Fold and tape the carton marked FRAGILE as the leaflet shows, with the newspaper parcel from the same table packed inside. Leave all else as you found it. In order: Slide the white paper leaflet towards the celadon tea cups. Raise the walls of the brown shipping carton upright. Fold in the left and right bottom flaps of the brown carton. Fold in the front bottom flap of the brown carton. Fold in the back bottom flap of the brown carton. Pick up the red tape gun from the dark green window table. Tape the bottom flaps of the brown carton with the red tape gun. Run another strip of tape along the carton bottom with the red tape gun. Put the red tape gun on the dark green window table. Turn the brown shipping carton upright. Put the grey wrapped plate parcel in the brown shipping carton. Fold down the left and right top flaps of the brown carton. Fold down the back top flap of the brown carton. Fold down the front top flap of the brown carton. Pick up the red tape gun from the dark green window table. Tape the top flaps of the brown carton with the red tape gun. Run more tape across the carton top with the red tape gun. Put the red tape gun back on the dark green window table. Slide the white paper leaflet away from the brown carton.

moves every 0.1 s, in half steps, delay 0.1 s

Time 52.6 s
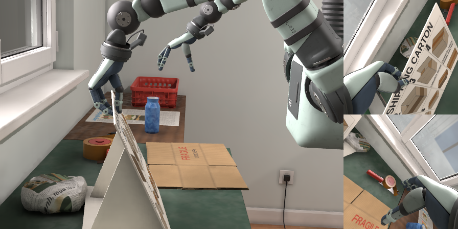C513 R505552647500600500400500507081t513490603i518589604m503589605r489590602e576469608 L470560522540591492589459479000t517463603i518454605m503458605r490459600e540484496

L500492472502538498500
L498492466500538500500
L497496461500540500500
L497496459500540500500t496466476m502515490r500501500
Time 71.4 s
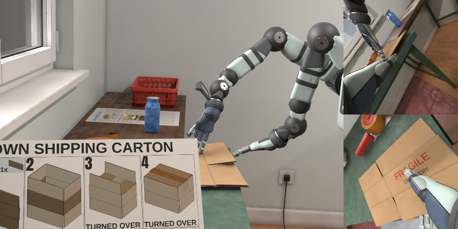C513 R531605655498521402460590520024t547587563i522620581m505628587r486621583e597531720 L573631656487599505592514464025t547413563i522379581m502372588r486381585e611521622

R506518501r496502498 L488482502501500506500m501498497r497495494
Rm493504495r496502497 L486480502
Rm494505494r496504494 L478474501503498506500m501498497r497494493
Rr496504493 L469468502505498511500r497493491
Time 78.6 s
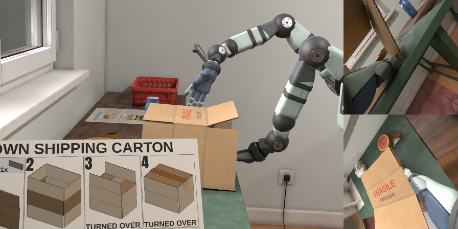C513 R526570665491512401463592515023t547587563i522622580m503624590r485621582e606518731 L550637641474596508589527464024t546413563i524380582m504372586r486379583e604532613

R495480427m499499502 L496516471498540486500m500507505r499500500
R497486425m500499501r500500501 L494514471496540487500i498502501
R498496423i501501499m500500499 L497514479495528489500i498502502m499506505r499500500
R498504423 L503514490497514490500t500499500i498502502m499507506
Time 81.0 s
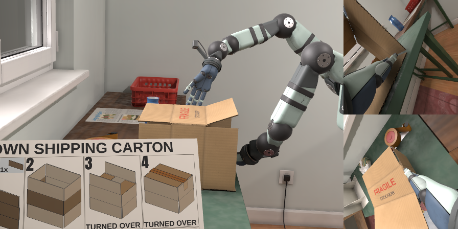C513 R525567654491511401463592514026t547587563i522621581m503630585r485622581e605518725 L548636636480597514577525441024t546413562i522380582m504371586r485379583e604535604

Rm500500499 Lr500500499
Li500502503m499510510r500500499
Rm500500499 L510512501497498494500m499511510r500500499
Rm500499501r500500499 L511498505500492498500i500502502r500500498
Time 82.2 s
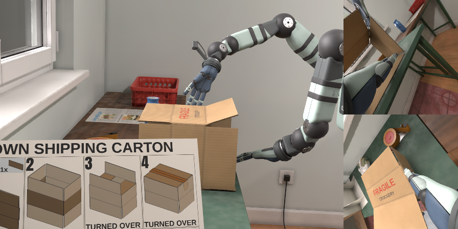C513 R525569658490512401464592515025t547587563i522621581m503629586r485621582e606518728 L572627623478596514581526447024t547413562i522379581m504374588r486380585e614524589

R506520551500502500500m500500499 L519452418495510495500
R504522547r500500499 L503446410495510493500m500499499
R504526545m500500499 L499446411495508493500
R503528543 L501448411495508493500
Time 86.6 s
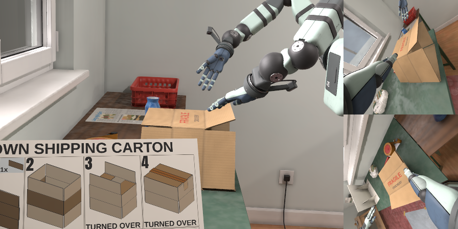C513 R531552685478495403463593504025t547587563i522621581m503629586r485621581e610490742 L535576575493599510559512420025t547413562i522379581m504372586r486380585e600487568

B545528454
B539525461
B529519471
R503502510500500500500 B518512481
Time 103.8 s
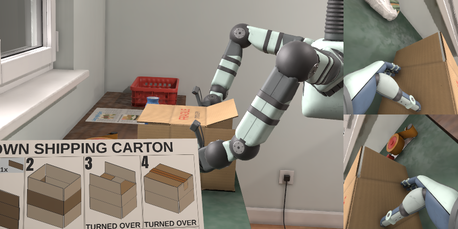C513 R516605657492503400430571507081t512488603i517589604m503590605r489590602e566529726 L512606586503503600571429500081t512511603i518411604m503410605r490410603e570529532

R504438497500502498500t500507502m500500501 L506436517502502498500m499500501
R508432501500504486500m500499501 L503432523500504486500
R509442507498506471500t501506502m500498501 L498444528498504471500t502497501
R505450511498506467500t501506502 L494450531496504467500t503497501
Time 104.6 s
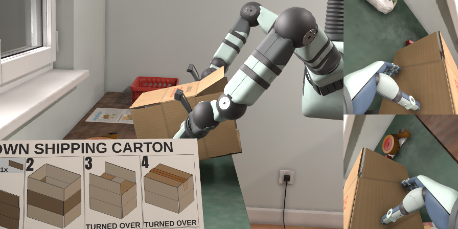C513 R517587662488503401451587509081t512491604i517589604m503592605r489590602e575510728 L511588591508503600550413499081t512511603i518411604m503409605r490410603e570511540

Rm501496500
Rt501504501m501495500 Lm501501500
R503496494500502498500 L504496513498500498500
R504492499500502488500t501504501 L500490518498502488500t502497501
R506488503497502475500 L495486526497504475500m500501500
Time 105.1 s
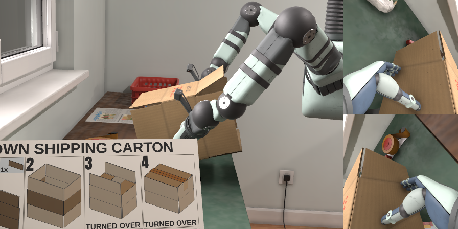C513 R517587662488503401453588509081t512490603i517589604m504589605r489590602e575509728 L511588591509503600548412499081t513511603i518411604m504410605r490410603e569511541

R507486505496504469500t502505501 L494484528496504469500
R505484505496504467500m500498501 L496484528494504469500
R506484503496504467500t501506501 L496486528494504469500
R508484503496504467500 L496486530494504469500m500502501
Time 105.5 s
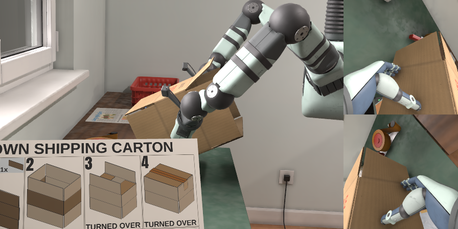C513 R518584665486503401474596507081t513491603i517589604m504589605r489590602e577507730 L509585595512504599527404500081t514511603i518411604m503410605r490410603e566509544

R508484503498504467500 L498484530494504467500t500496501
R508484503498504469500t500503500 L498482530494504469500
R506490503496502469500t500501500 L500488530494506469500t500495501
R506496501496502469500 L500496528494506469500m500501500
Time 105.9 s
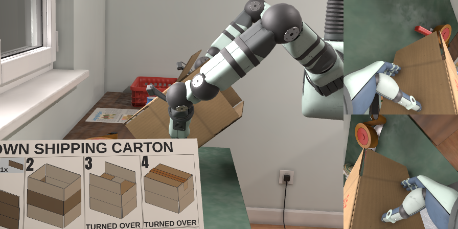C513 R519582668483503402498600504081t513493603i517589604m504590605r489590602e579507733 L508583598516503599503400503081t514512603i518411604m503411605r490410603e562511547

R506498501496502469500t500501500 L499500526492504471500t500494501
R506498503494502469500 L499498526492504471500t500493502
R504498502494502469500m499498501 L498498528492506471500t500493502
R504500502496502469500 L498500528492506471500t500493502
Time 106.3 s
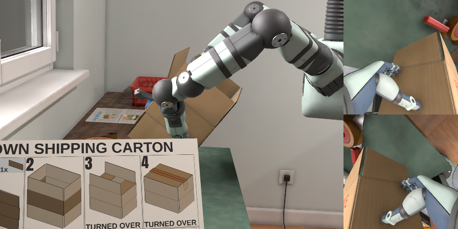C513 R520582671482503402521598499081t513492603i517589604m504589605r489590602e579511736 L507583601519503598480402507081t513510603i518411604m503410605r490410603e556515550

R504500502496502469500 L499502526492504471500
R506500501496502471500 L501500526492504471500t500492502
R504500499494502471500 L503502525492504471500m501503501
R502502496494500469500m500498500 L503504523492504471500t500493501
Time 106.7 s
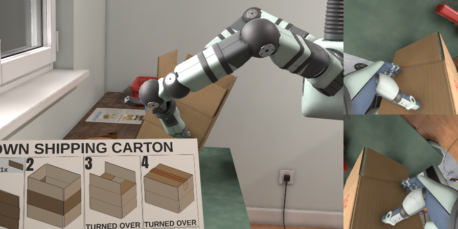C513 R520582674479503402542590494081t513492603i517589604m503589606r489590602e578517739 L506583604522503597459410512081t513510603i518411604m503409605r490410603e551521553

R503504494494500469500m500498500 L501504520492504471500t500495500
R503504492494500471500 L502502518492504471500
R503502492494500471500m499499501 L506502519492504471500t500497500m500504501
R503502494493498473500 L507502521491504473500
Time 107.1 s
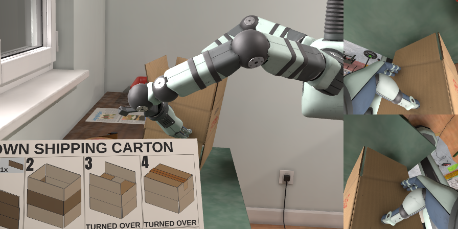C513 R520584675478503402562578488081t513491603i517589604m504589605r489590602e577525742 L505584605524502597439422517081t513508603i518411604m504409605r490410603e547528556

R503500492496498483500 L506502519494504483500m500505501
hold
Rm500499500
hold
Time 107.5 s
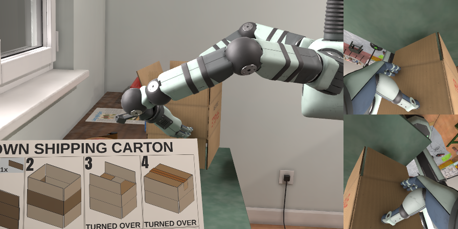C513 R520584675478503402569571486081t513492603i517589604m503589606r489590602e576528743 L505585605525502597432430519081t513508603i518411604m504410605r490410603e545530558

R502498488 Lm500505502
Rm499500500
hold
hold
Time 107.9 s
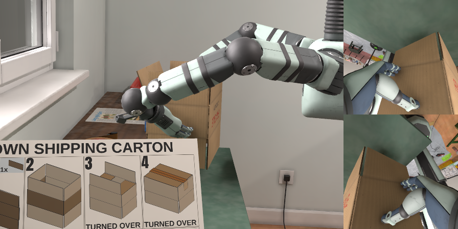C513 R520584675478503402569571486081t513492603i517589604m503589605r489590602e576529743 L505585605525502597432430519081t513509603i518411604m504410606r490410603e545530558

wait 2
Rt499503501
Rm500500501
hold
Rt499502500 Lm499505500
Rt499502500
Lm499506500
Lt501497501
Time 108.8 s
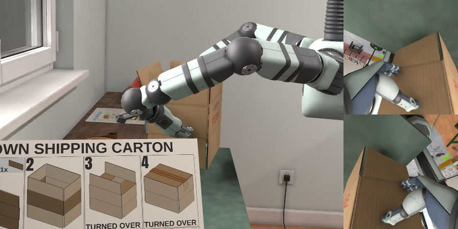C513 R520584675478503402569571486081t513492603i517589604m503590605r489590602e576529743 L505585605525502597432430519081t512509602i518411604m503410605r490410603e545530558

Rt499503501 Lm500505501
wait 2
Rt499502500 Lt502496501m500504502
hold
Lm500504502
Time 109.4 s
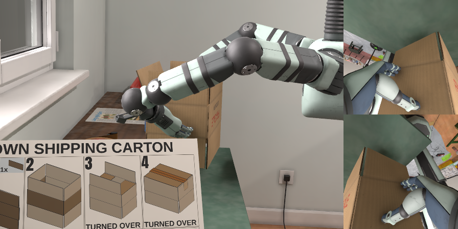C513 R520584675478503402570571486081t513493603i517589604m503590605r489590602e576529743 L505585605525502597432430519081t513509603i518411604m503411605r490410603e545530558

Rt499502501 Lm500504501
hold
hold
Lm500503501
Rt498502500m500499500
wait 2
Rt499502500
Lm499503500
hold
Rm500498501 Lt500497500
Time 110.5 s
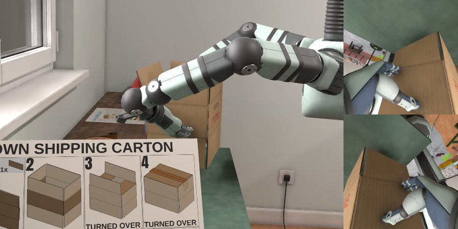C513 R520584675478502402570571486081t513492603i517589604m503590605r489590602e576529743 L505585605525502597432429519081t513509602i518411604m503411605r490410603e545530558

hold
Lt500496501m499502501
hold
Lt501497501
hold
Rm500498501
hold
hold
Rm501497501 Lm500502501
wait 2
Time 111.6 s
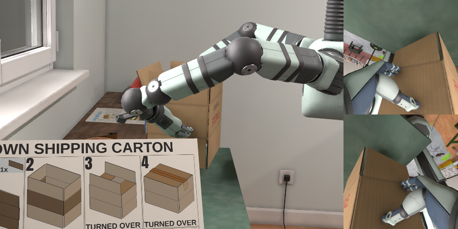C513 R520584675478503402570571486081t513492603i517589604m504590605r489590602e576529743 L505585605525502597432429519081t512509603i518411604m503410605r490410603e545530558

Rm500497501
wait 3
Lt502497500
hold
R502498488 L508500515
R500510488500492502500 L510510515500496502500t502498501m499503500
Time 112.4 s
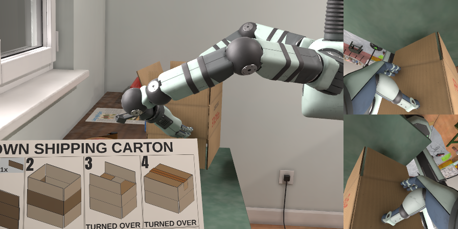C513 R520584675478503402570570486081t513492603i517589604m504590605r489590602e576529743 L505585605525502597432429519081t513508602i518411604m503409605r490410603e545530558

R499522490500486502500 L510524515500492502500
R500530488501484504500 L508532513500490502500m500504500
R500532488501486504500 L508534513499488504500
R500526488502490502500m500497501 L508526513
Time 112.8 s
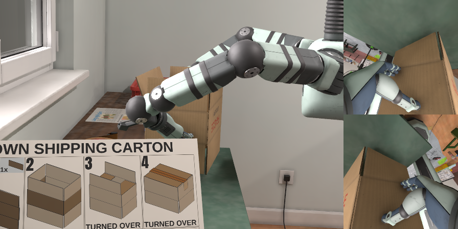C513 R520591675487503401570571493081t513492603i517589604m503590605r489590602e573534740 L505592606516502599432428513081t514510602i518411604m504411605r490410603e547532555

R500516488500494502500 L506516513t501496501m499502501
R499512490 L504514513t500496501m499501501
R501510490 L504512513498502500500
R503504494m500496501 L505506511m499501501
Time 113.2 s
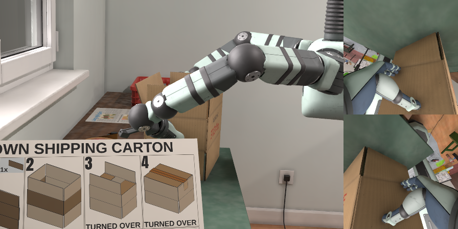C513 R520594675489502401570572494081t512492603i517589604m503590605r489590602e572537739 L505595606515502599432428512081t513510603i518411604m503412605r490410603e546534555

R504500497 L503502504
R506498501 L502500500m500500501
R507496507m501497500 L501500496m500499501
R507498511502502500500t500501500m501500499 L501500492500502500500
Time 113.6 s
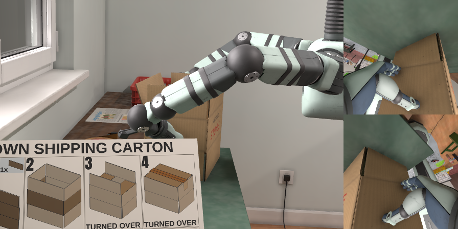C513 R521594676489502401569572494081t512494603i517589604m503587606r489590602e572537739 L504595605516502599432428513081t514507603i518411604m503412606r490410603e546535556

R506500513502506500500t500499501m500502499 L503498490500506500500t499502500m501499499
R506500513500506500500t500497501m500503500 L503498490500508500500t499503500
R506500513500506502500t501496500m500502500 L501498492500506502500t499503500
R505500509 L502498496
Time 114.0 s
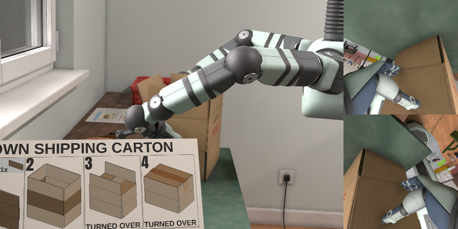C513 R521594678485503401569572492081t512491604i517589604m503589606r489590602e574535741 L504595603520502598433428515081t513510603i518411604m503411605r490410603e545536557

R503500504500502500500 L504498499498502500500
Rt500499500
L504500502500500500500
hold
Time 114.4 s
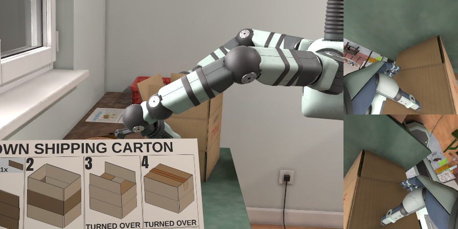C513 R521594678484503401569572491081t513489603i517589604m504589605r489590602e574535742 L504595602521502598433428516081t513510603i518411604m503411605r490410603e545536558

hold
Lt500502499i500497499m500499500
Lt500509496i500490495m500493497r500496498
Lt498515491i500484490m500486492r500489494
Lt500518488i500484488m500482488r500486491
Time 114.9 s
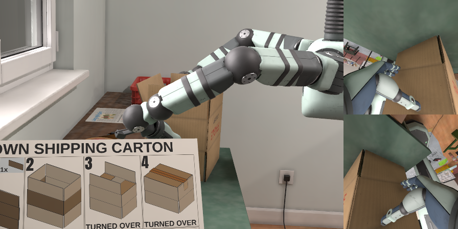C513 R521594678484503401569572491081t513489603i517589604m504589605r489590602e574535742 L504595602521502598433428516081t513515601i518405602m503407604r490408602e545536557

Lt500513490i500486489m500488490r500486490
Li500491491m500491493
Lt500503496i500497496r500493493
Lt500501498i500500499
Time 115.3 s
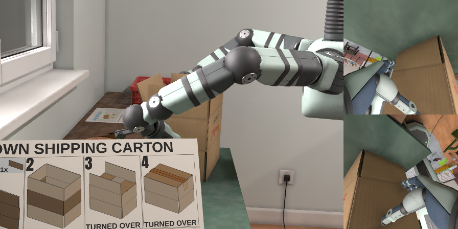C513 R521594678484503401569572491081t513489603i517589604m504589605r489590602e574535742 L504595602521502598433428516081t512530590i518389590m503391592r490393591e545536557

L506496501500500502500
R504494502499500504500 L506480497502502514500
R505486505501500508500 L507460491507506527500r500499500
R507484507503502510500 L508450487508508533500
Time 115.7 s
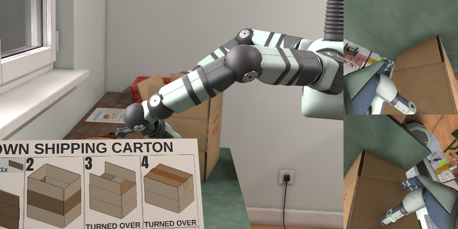C513 R521593679484503401568573491081t513489603i517589604m504589605r489590602e575533742 L504592601522502598438423516081t512531589i518390590m503389591r490390587e547531555

R507484507503502510500 L506448487507508537500
R505486507503502510500 L504440486509504539500
R505488507503500510500e498478488 L504432488511502542500
R507486507501500510500 L503430490511502544500
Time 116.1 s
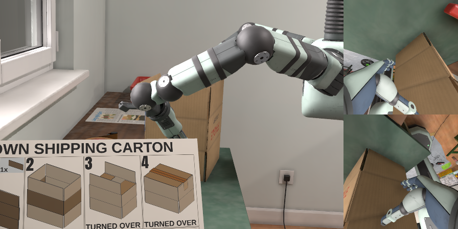C513 R522589680482503402561579492081t513489603i517589604m504589605r489590602e576527742 L504580598525503597463408512081t512531589i518390590m503389591r490389587e554518551

R507486507501502510500 L501430494510500546500
R505488509503502510500 L503428494511500544500
R505486507503500510500 L503430492511502544500
R505486505503500510500 L500446498511510542500
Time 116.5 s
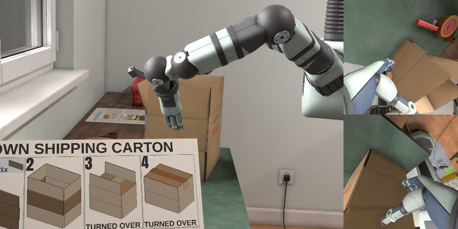C513 R523586681482504402555583493081t513489603i517589604m504589605r489590602e578522742 L504565596525504597496400505081t512531589i518390590m503389591r490389587e564507547

R503488504503502510500 L499464508511520538500e496504501
R503488506503502510500 L497472510510524535500
R505486507501502510500 L495474509510524535500
R509484507501500510500 L497472508511526538500
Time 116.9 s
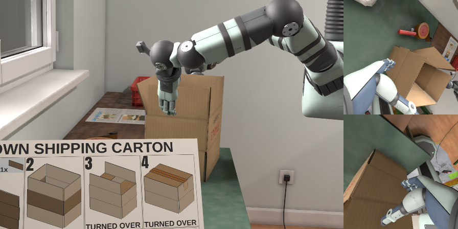C513 R523584682480504402548587494081t513489603i517589604m504589605r489590602e580517742 L502557597537505593525403495081t512531589i518390590m503389591r490389587e564507548

R507486507503500510500 L499472508512526536500
R505486505503502510500 L497474508510524535500
R503488506503502510500 L497474508510524535500
R505486507503502510500 L499472508509526537500
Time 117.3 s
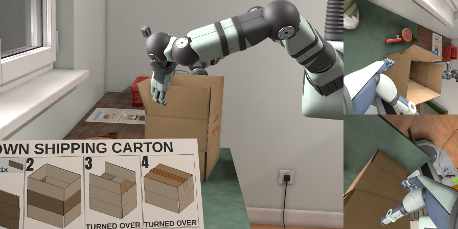C513 R524580683479504402541591495081t513489603i517589604m504589605r489590602e583512742 L501551598552510585548414481081t512531589i518390590m503389591r490389587e562509549

R505484507501502508500 L499472508509526537500
R505486507501500510500 L499472508512526536500
R505488505503500510500t500503501i500499501m500499500r500499500 L501474510512524536500
R506486503505500511500t500507501i500495501m500495500r500495500 L502484514510524535500
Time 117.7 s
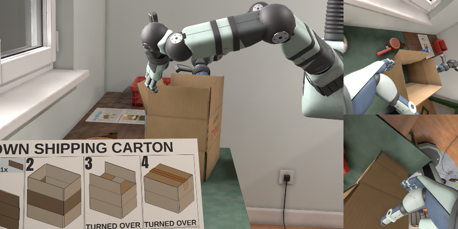C513 R524577684478503403534594496081t513489603i517589604m504589605r489590602e585508742 L500545599564520574564432464081t512531589i518390590m503389591r490389587e559512549

R506482501505500511500t500510501i500492501m500492500r500492500 L504492519510524535500
R506480501505500509500t500511501i500491501m500490500r500490500 L503498521510526535500
R506480499505500509500t500510500i500490500m500489500r500489500 L503502523510526535500
R504478497507500509500t500511500i500490500m500489500r500489500 L503502523512524536500
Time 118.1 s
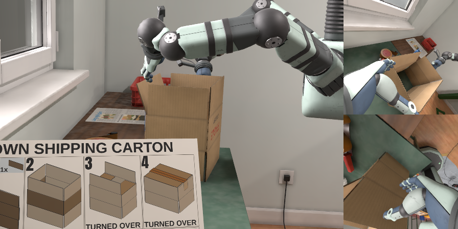C513 R525573684477506403528596499066t513501605i517579606m504580605r490580602e588503740 L499544602570534563571454446081t512531589i518390590m503389591r490389587e556514551

R506476497507500509500t500510500i500490500m500489500r500489500 L505502523511524538500
R506478497507498509500t500511500i500490500m500489500r500489500 L507502521509526537500
R508480497507498509500t500511500i500490500m500489500r500489500 L507500523510526535500
R508478497507500509500t500510500i500490500 L505500523510524535500
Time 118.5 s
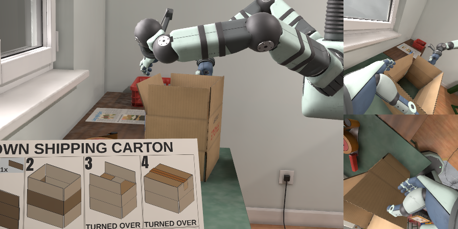C513 R526569683478509403521598504041t513513605i517566606m504566605r490566602e592497738 L499544606569549553568479430081t512531589i518390590m503389591r490389587e552517554

R506474497507500511500t500508498i500494499m500497499r500495500 L507500521510524535500
R506474499507498511500t500499500i501498500m500499500r500499500 L509498521509526537500
R506476499507498509500t499500500i501498500m500497500r500497500 L507500521509526537500
R506476499507500509500t501509498i500494499m500497499r500498500e510474471 L507504523512524536500e480530514
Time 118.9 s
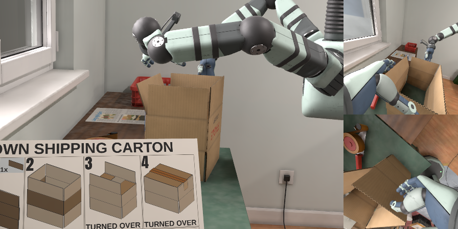C513 R527563682477513403513599510027t513520604i518559605m504561605r490560602e596491735 L499544610563564545556503417081t512531589i518390590m503389591r490389587e549518557

R506476497507500509500t502526492i499485496m500493498e510474471 L509510523512526536500e482526512
R509478495507500509500t500499500i500499500m499500500e511478477 L509512523509526537500e491514507
R508478497507500509500i500505501m500500501 L509512523509526537500e495508505
R506486497505498507500t499486504 L509512525509526537500e493510505
